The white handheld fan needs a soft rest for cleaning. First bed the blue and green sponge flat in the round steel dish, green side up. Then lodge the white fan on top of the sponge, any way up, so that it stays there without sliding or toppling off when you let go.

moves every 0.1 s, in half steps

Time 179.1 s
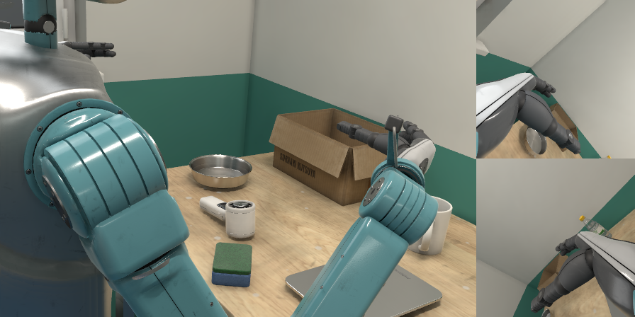C520 R555559457461488591591510541096t515488623i521606624m504606625e509617378 L428557557598492480480501402096t515512623i521394624m504394625e396621504

hold
L505502494500502503500t500497501i500502501m500501500
L515508487503508506500t500490503i500507502m500504501
L526514475505514510500t500497501i500502501m500501500
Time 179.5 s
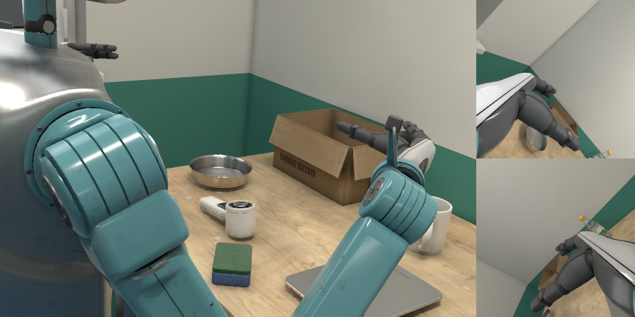C520 R555559457461488591591510541096t515488623i521606624m504606625e509617378 L430559555597495476476502403094t515507625i521399626m504396626e396621504

L540522463505520515500t500501500m500502500
L551526455508526518500
L555530450509528520500
L558532447510530521500e503502497
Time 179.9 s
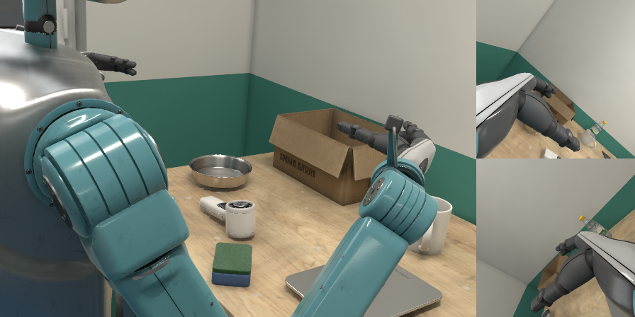C520 R555559457461488591591510540096t515488623i521606624m504606625e509617378 L441565545591510459458502409096t515509624i521397625m504397625e395622502

L558530445513530521500e506500500
L559530446515530519500e506500503
L559530446515528519500e506500503
L559530446515528519500e507500504
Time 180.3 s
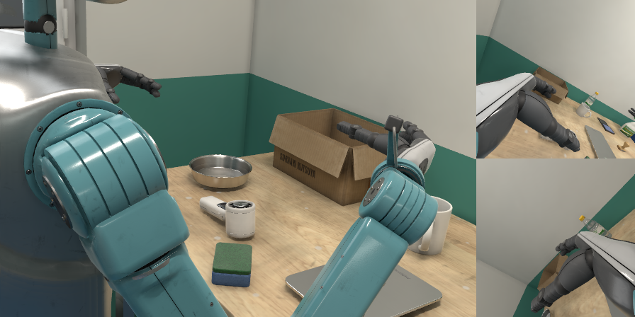C520 R555559457461488591591510540096t515488623i521606624m504606625e509617378 L454572532577527442439503421096t515510624i521397625m504397625e396622502

L559530446516528518500e510498507
L559532446517530516500
L561530445519530515500e493494516
L561530445519528512500e486490520
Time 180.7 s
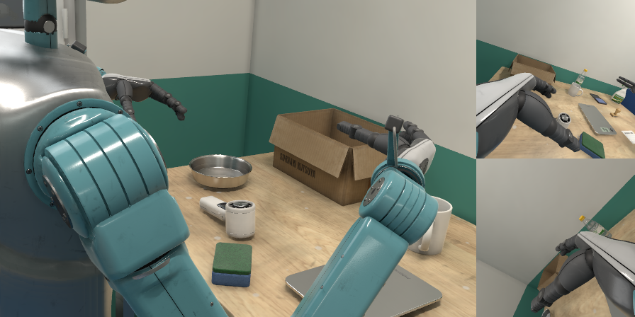C520 R555559457461488591591510540096t515488623i521606624m504606625e509617378 L466580520558544432423504437096t515510624i521397625m504397625e397621504

L559532443519528512500
L562532443520528511500
L562530443521528509500
L562530443523528508500
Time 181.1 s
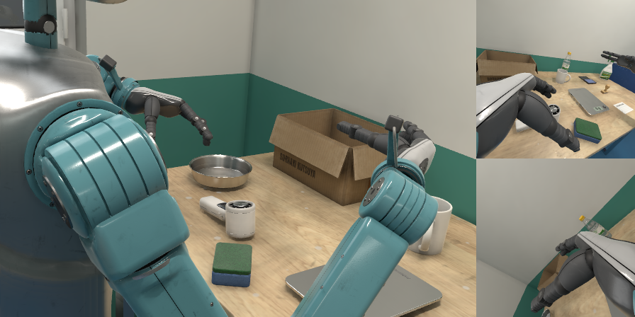C520 R555559457461488591591510540096t515488623i521606624m504606625e509617378 L479587508539559429411505455096t515510624i521397625m504397625e400620509

L562530443523528508500e550494517
L563532442523528508500e555494511
L562534440523528505500e554494507
L562536440523528502500e552494503
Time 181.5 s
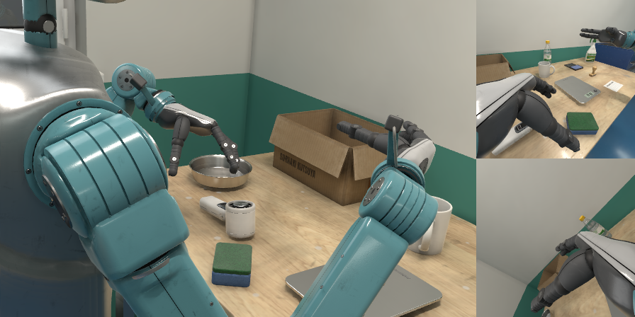C520 R555559457461488591591510540096t515488623i521606624m504606625e509617378 L491595495520572434403506477096t515510624i521397625m504397625e411618512

L562540440524528501500e554496498
L559542443524526501500e551496493
L556544446523524499500
L545536458518520498500
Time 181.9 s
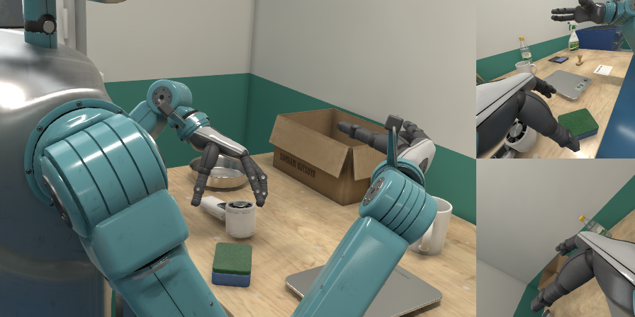C520 R555559457461488591591510540096t515488623i521606624m504606625e509617378 L503605484507582444400507497096t515510624i521397625m504397625e422617511

L532526469513514498500
L518514484
L508504494501502499500
hold
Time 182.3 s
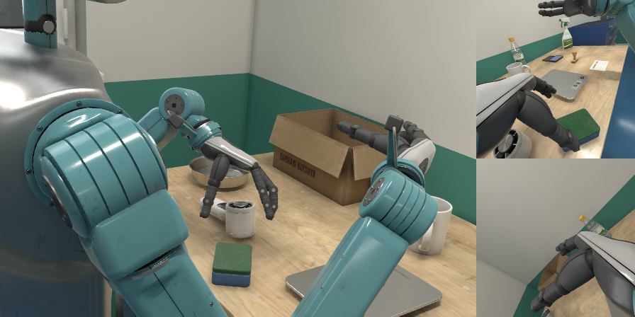C520 R555559457461488591591510540096t515488623i521606624m504606625e509617378 L506607481505585447400508503096t515510624i521397625m504397625e425616510

L500500500
hold
L498508496
L497522492
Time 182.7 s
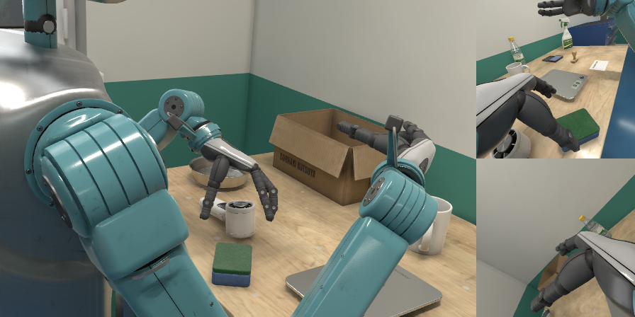C520 R555559457461488591591510541096t515488623i521606624m504606625e509617378 L506609480506585447400508502096t515510624i521397625m504397625e425617510

L497542483
L495558476t500498500i500501500
L495562473500502500500t500494501i500505501m500504500
L495558476i500505500
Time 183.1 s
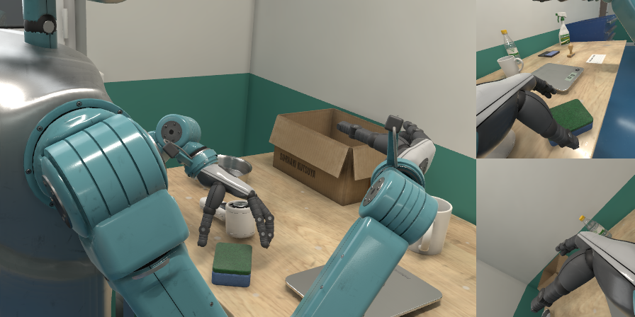C520 R555559457461488591591510541096t515488623i521606624m504606625e509617378 L505620475505585447400508504091t515506624i521400626m504399625e419620506

L499548480m500504500
L501538484t500497501m500500499
L501522490t500492501i500503501m500502500
Lt500499500i500502500m500501500
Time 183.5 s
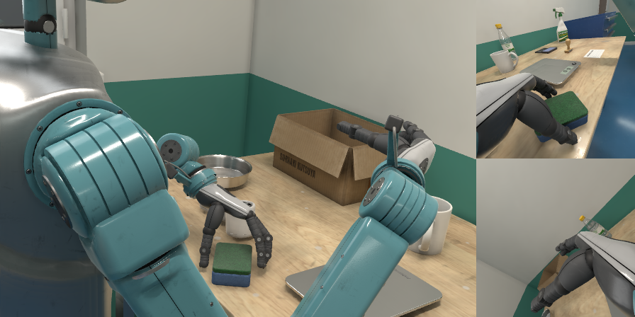C520 R555559457461488591591510541096t515488623i521606624m504606625e509617378 L505627473505585447400508503082t515500626i521404626m504401625e415622502

Lt500497500i500504500m500502500
L500500500t500494500i500506500m500503500
Lt500499499i500502500m500506500
Lt500495499i500506500m500510500
Lt500493499i500509500m500512500
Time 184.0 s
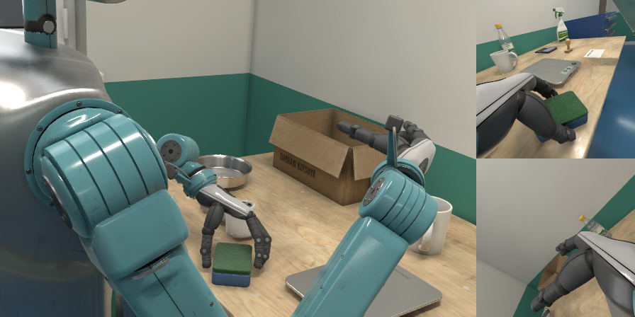C520 R555559457461488591591510540096t515488623i521606624m504606625e509617378 L505627473505585447400508503073t515497625i521409626m504408625e415622502

Lt500499500i500501500m500501500
Lt500494500i500503500m500501500
Lt500496500i500503500m500504500
Lt500497500i500503500m500505500
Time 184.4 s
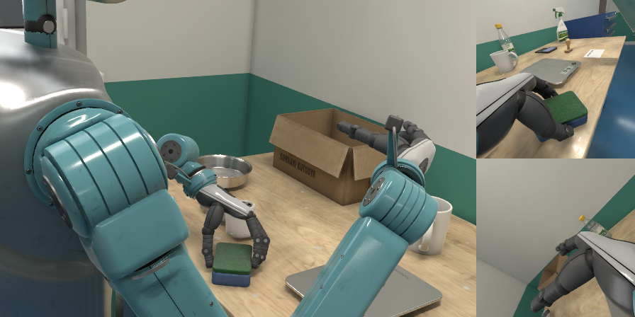C520 R555559457461488591591510540096t515488623i521606624m504606625e509617378 L505627473505585447400508503061t515491625i521415626m504415625e415622502

Lt500501500i500499500m500501500
Lt500495500i500502500m500501500
Lt500489499i500506499m500502499
Lt500487499i500508499m500504499
Lt500488499i500508500m500505500
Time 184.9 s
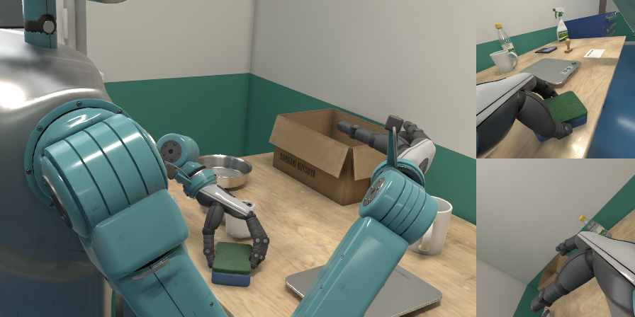C520 R555559457461488591591510540096t515488623i521606624m504606625e509617378 L505627473505585447400508503053t515486624i521418625m504416625e415622502

Li500506500m500505500
Lt500495500i500504500
Lm500504500
L499496501t500498500i500502500
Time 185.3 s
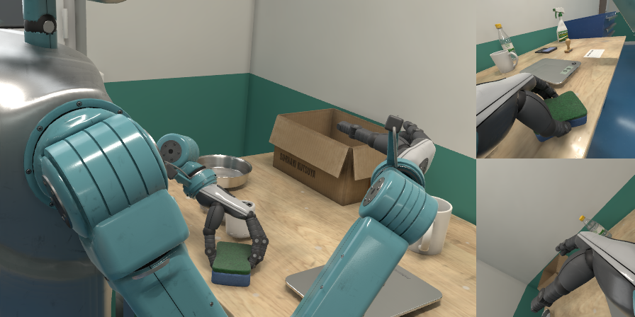C520 R555559457461488591591510540096t515488623i521606624m504606625e509617378 L505627473505585447400508503049t515484624i521420625m504419625e415622502

L499480504t500498500
L500460511t500498500m500502500
L499436518t500498500e532488516
L498420526500498500500i500501500
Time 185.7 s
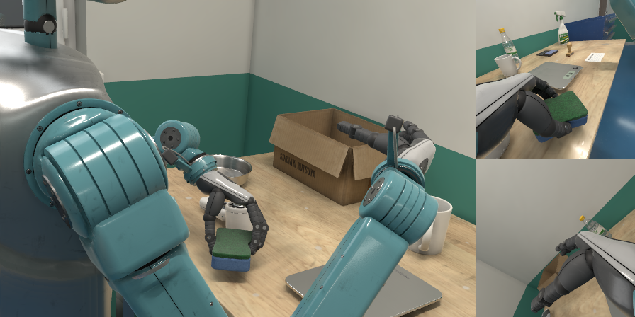C520 R555559457461488591591510540096t515488623i521606624m504606625e509617378 L505619475505585447400508503050t515485625i521420626m504420625e418621505

L497416538500492500500t500498500
L496426554499486501500
L494448571499474501500
L491472582500466500500
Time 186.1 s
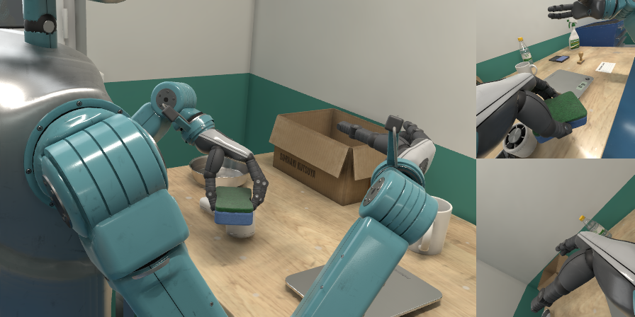C520 R555559457461488591591510541096t515488623i521606624m504606625e509617378 L504604486511584448401508492052t515486625i521420626m504420625e423616512

L491492585500464500500
L492500584500464500500
L494502582500462500500
L492502581500462500500e477504501
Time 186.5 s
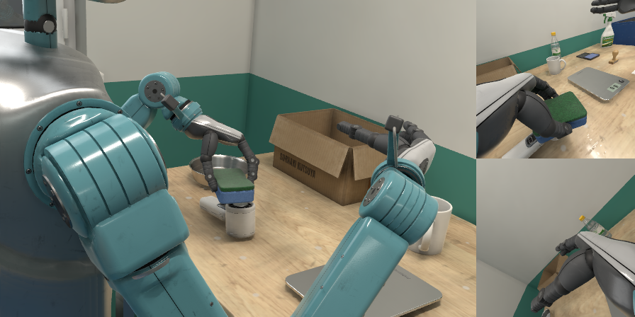C520 R555559457461488591591510541096t515488623i521606624m504606625e509617378 L502603504525584452407508465052t515487625i521420626m504420625e417616515

L492504581501462501500
L492504581501462501500
L492502581500462500500
L492502581500462500500
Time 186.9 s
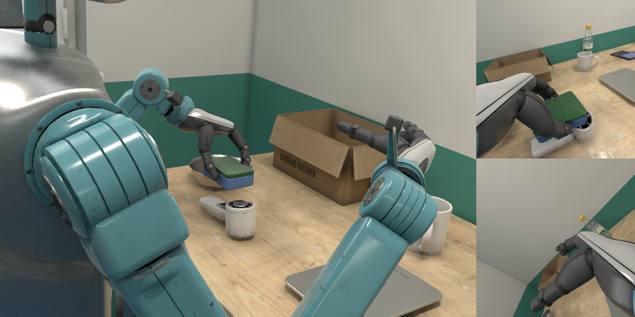C520 R555559457461488591591510541096t515488623i521606624m504606625e509617378 L501603522537584461420507441052t515487625i521420626m504420625e413616515

L492502581501462501500
L492504581501462501500
L492502581503462500500
L494502579501462499500
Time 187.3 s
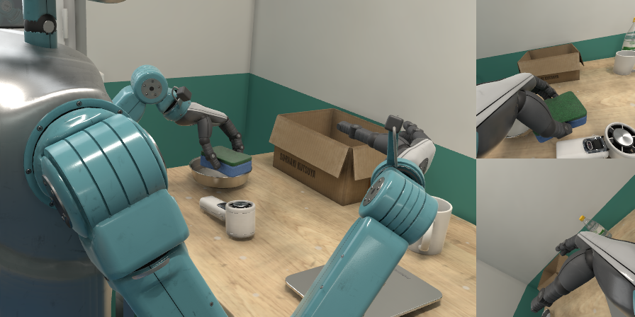C520 R555559457461488591591510540096t515488623i521606624m504606625e509617378 L499604540546585473439507421052t515487625i521420626m504420625e412615517

L494502579500462500500
L494504579500462500500
L492508584501464501500
L494518585501470501500
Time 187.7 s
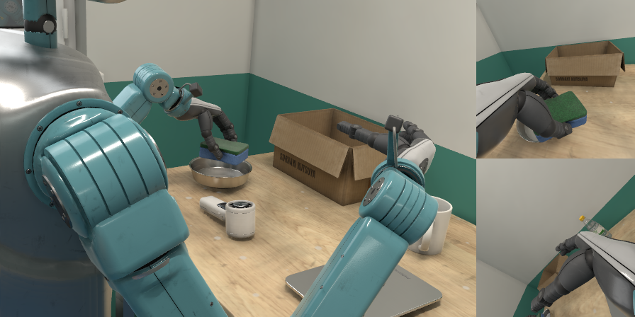C520 R555559457461488591591510540096t515488623i521606624m504606625e509617378 L498605558551585486463507407052t515487625i521420626m504420625e414614518

L497528579503478500500
L496534568501486499500
L496532548
L497524530
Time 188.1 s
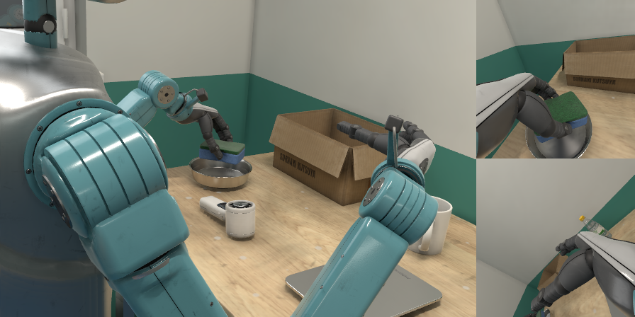C520 R555559457461488591591510540096t515488623i521606624m504606625e509617378 L497611573553584492474507404052t515487625i521420626m504420625e414613519

L499512513
hold
hold
L503514500
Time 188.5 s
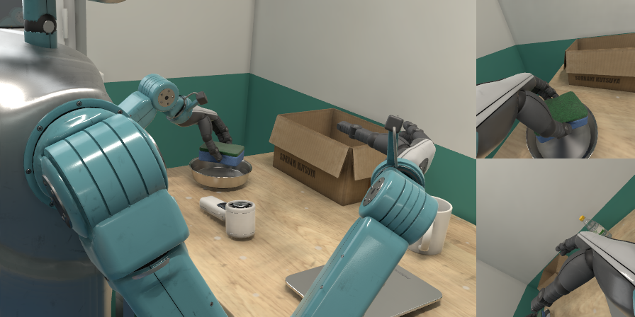C520 R555559457461488591591510540096t515488623i521606624m504606625e509617378 L497613574553584492474508404052t515487625i521420626m504420625e414613519

L507528501500498500500
L506536500
L503538500
L500538500
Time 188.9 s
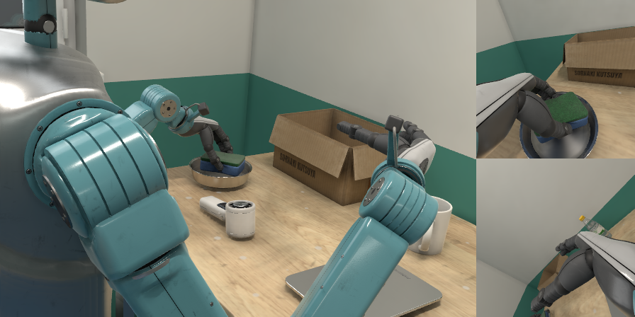C520 R555559457461488591591510540096t515488623i521606624m504606625e509617378 L498619575553584493474508404052t515487625i521420626m504420625e413615517

L500532500t501498500m500501500
L500518500t501501500i500498500m500498500
Lt500508500i500491500m500491500
Lt500512500i500487500m500487500
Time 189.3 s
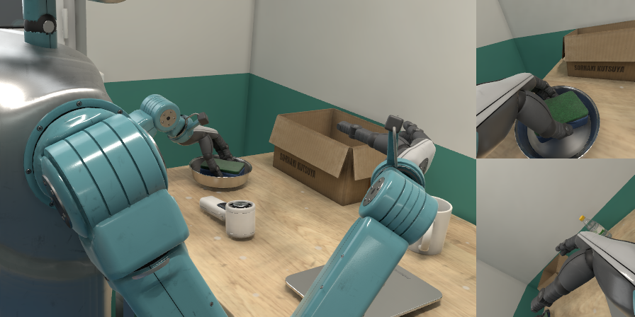C520 R555559457461488591591510540096t515488623i521606624m504606625e509617378 L498624575553584493474508404059t515490625i521416626m504416626e412616515

Lt500512500i500489500m500489500
Lt500507499
Li500499499
hold
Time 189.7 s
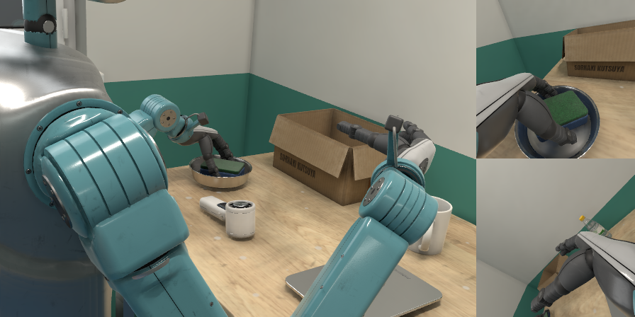C520 R555559457461488591591510540096t515488623i521606624m504606625e509617378 L498624575553585493474508404080t515501624i521406625m504405626e412616515

hold
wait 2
L497486500
L494468500i500500501
L492446500
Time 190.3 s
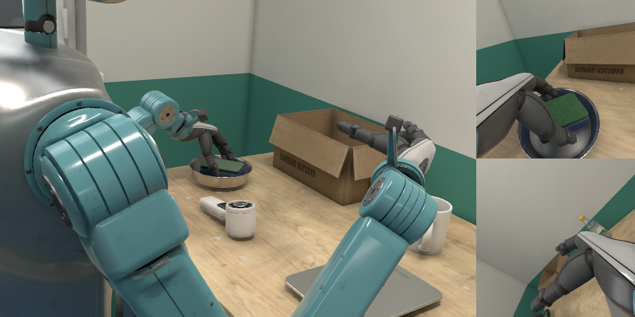C520 R555559457461488591591510540096t515488623i521606624m504606625e509617378 L497621575553584493474508404080t515501624i521406625m504405626e412616516

L489430497500502500500
L488422483500510500500
L489428462500518503500
L493450444500528503500
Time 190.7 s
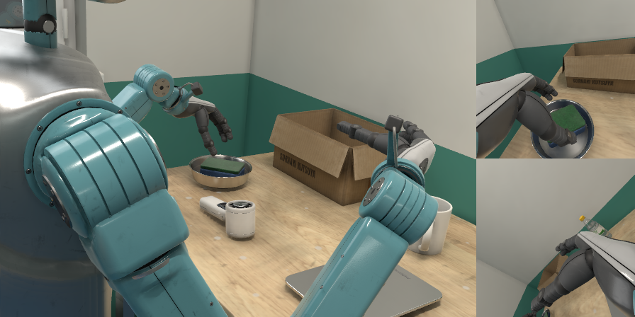C520 R555559457461488591591510541096t515488623i521606624m504606625e509617378 L495605570552585490468508406080t515501624i521406626m504405626e413612521

L498474432499534501500
L501488426500534500500
L502494425501534501500
L501496424500536503500
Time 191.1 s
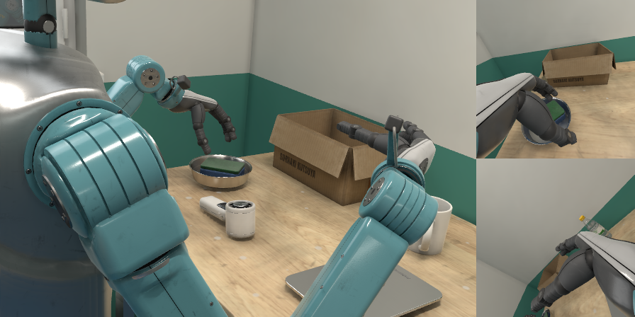C520 R555559457461488591591510541096t515488623i521606624m504606625e509617378 L495601555547585478446508416080t515501624i521406626m504405626e410612521

L502496425499536501500
L502502425500536500500
L502508425500534500500
L502514431499532501500
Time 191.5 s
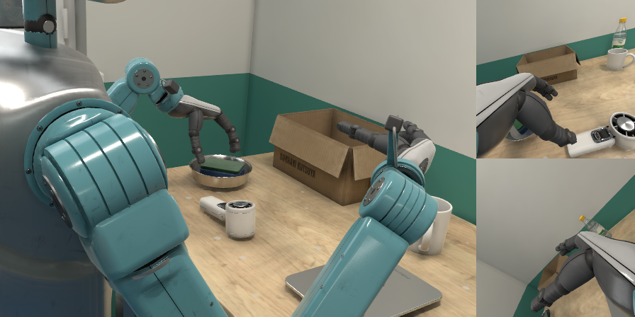C520 R555559457461488591591510541096t515488623i521606624m504606625e509617378 L495602538539586467426508433080t515501624i521406626m504405626e409613520

L501518441499528501500
L502520458500522500500
L502518472500514500500
L500512486
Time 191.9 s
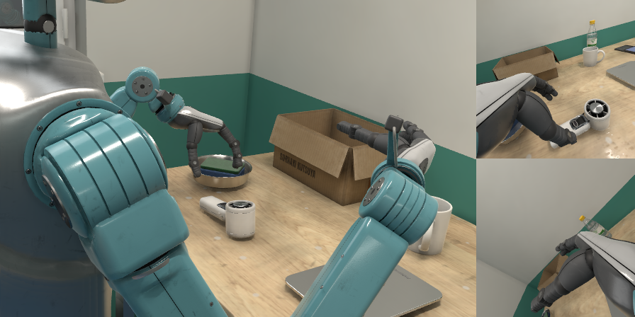C520 R555559457461488591591510541096t515488623i521606624m504606625e509617378 L495606528533586461416508446080t515501624i521406626m504405626e407615518

L498504496500502500500
L500500500
hold
L501502501
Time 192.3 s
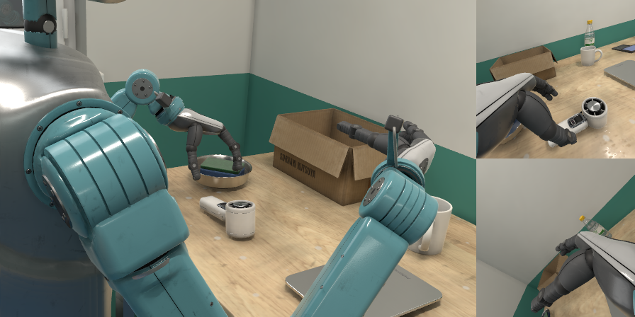C520 R555559457461488591591510540096t515488623i521606624m504606625e509617378 L495606527533586461416508447080t515501624i521406626m504405626e407615518

L504514496
L508528491
L512546487
L515560484t500496501i500501500m500502500
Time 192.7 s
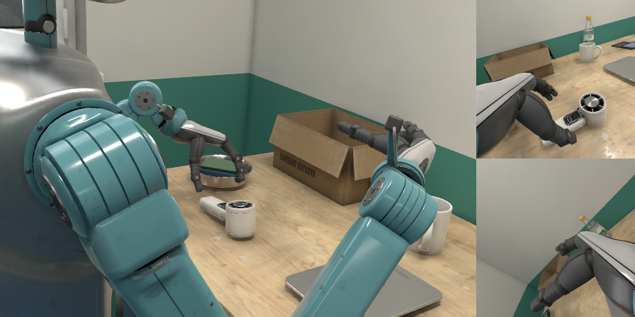C520 R555559457461488591591510540096t515488623i521606624m504606625e509617378 L497614525533586461416508447080t515501624i521406626m504405626e406617515

L515562481t500493501i500507500m500508500
L514554483500498500500t500494500i500510500m500511500
L510542487m500505500
L507532490t500498500i500503500m500504500
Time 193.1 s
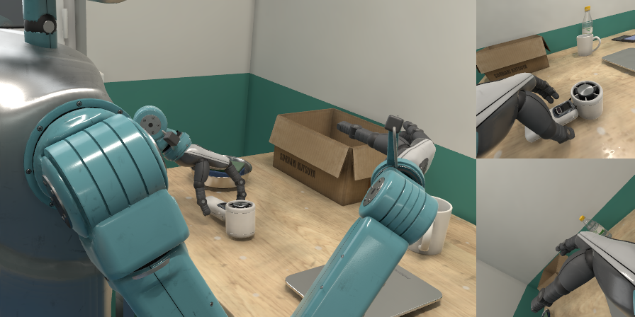C520 R555559457461488591591510540096t515488623i521606624m504606625e509617378 L500624522533586461416508446064t515494624i521416626m504414626e404620508

L504518496t500496500i500502500
Lt500497500i500501500m500501500
L500500500t501489499i500507499m500504499
Lt500497500i500503500m500504500
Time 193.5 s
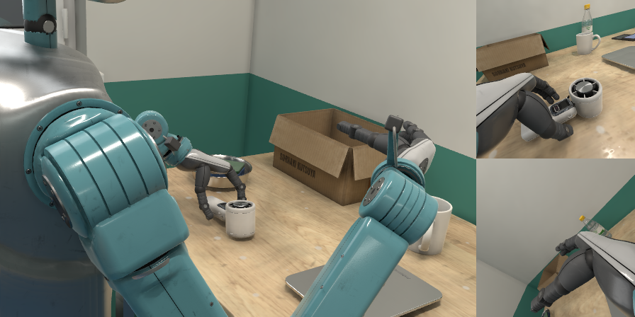C520 R555559457461488591591510540096t515488623i521606624m504606625e509617378 L500626522533586461416508446053t515487624i521420625m504417625e403621507

Lt500494500i500507500m500509500
Lt500491500i500510500m500512500
Lt500489500i500512500m500512500
Lt500490500i500511500m500511500
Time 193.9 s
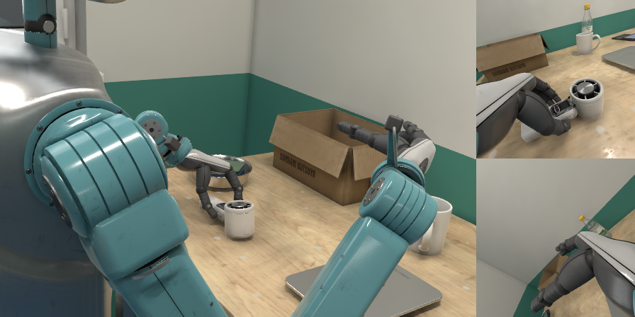C520 R555559457461488591591510540096t515488623i521606624m504606625e509617378 L500626522533586461416508446035t515480625i521429626m504430626e403621507

Lt500502500i500498500m500505500
Lt500495499i500504499m500502499
Lt501484496i500510497m500504497
Lt501476494i499516496m500506497
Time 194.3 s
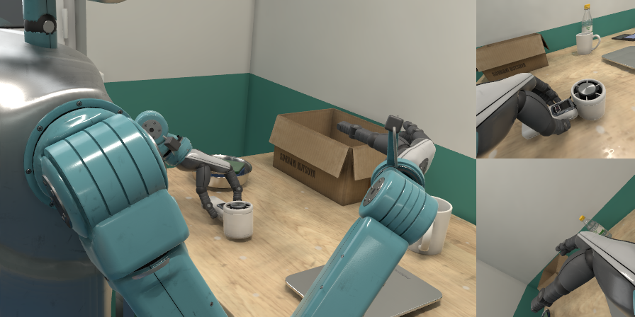C520 R555559457461488591591510540096t515488623i521606624m504606625e509617378 L500626522533586461416507446033t515479624i521432625m504431625e403621507

Lm500508497
Lt502477494i500514496m500510497
Lt502482496i500511497m500508498
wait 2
L500482503
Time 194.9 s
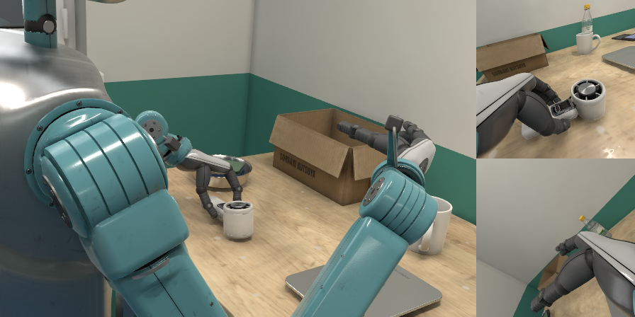C520 R555559457461488591591510540096t515488623i521606624m504606625e509617378 L500626522533586461416507446032t515479624i521432625m504431626e403621507

L499462507
L500438514t501480495i500512497m500508497
L499420521500498500500t501481495i500511497
L498418540499488499500t502478495i500513497e538480536
